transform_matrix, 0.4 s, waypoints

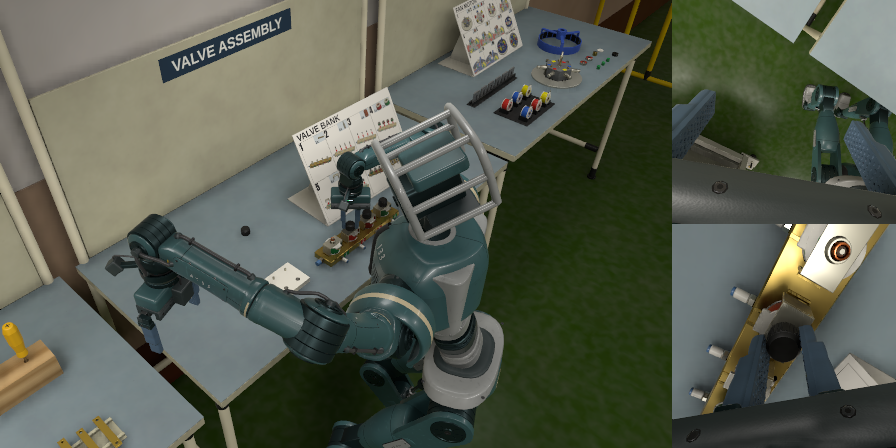R 318 -264 893, -1 0 -100, 93 38 -1, 27. L 394 427 1188, 0 0 -100, 0 -100 0, 110. Base. Camera -145 960 2039, 29 -69 -66, -92 -38 0
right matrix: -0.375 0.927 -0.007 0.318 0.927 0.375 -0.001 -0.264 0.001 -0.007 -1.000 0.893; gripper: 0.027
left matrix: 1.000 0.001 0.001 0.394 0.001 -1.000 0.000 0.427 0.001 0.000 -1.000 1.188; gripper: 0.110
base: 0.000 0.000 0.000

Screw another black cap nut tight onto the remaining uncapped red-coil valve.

right matrix: 0.555 0.831 -0.008 0.318 0.831 -0.556 -0.006 -0.264 -0.009 -0.004 -1.000 0.892; gripper: 0.021
left matrix: 1.000 0.001 0.001 0.395 0.001 -1.000 0.000 0.427 0.001 0.000 -1.000 1.189
